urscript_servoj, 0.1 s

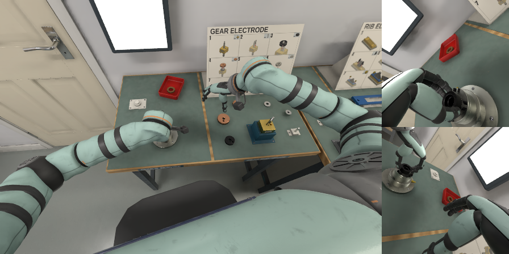R joints 24 62 -25 126 79 -78 39, 415 -224 973, 0 0 -100, 82 57 0, 76, tips 13 -5 105, 20 84 105, 5 84 106. L joints 51 20 -67 107 52 -116 119, 415 -19 901, 3 1 -100, -100 4 -3, 28, tips 14 -18 104, 20 -58 105, 5 -60 105. Torso joints 313. Base. Head -17 56. Camera 90 -23 1426, 48 -16 -86, -30 -96 2
servoj([0.4243, 1.0844, -0.4424, 2.1939, 1.3787, -1.3681, 0.6894]) # right
rq_move(13) # right
set_thumb([0.013, -0.005, 0.105]) # right
set_index([0.020, 0.084, 0.105]) # right
set_middle([0.005, 0.084, 0.106]) # right
servoj([0.8898, 0.3512, -1.1679, 1.8729, 0.9065, -2.0290, 2.0742]) # left
rq_move(166) # left
set_thumb([0.014, -0.018, 0.104]) # left
set_index([0.020, -0.058, 0.105]) # left
set_middle([0.005, -0.060, 0.105]) # left
set_torso([0.313])
set_base([0.000, 0.000, 0.0000])
set_head([-0.3002, 0.9782])

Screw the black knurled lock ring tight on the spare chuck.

rq_move(12) # right
set_middle([0.005, 0.085, 0.106]) # right
servoj([0.9749, 0.5370, -1.2455, 1.9309, 0.8613, -1.4925, 1.5353]) # left
rq_move(214) # left
set_thumb([0.013, -0.036, 0.100]) # left
set_index([0.019, -0.050, 0.103]) # left
set_middle([0.005, -0.051, 0.102]) # left
set_base([0.000, 0.000, 0.0002])
set_head([-0.2979, 0.9777])
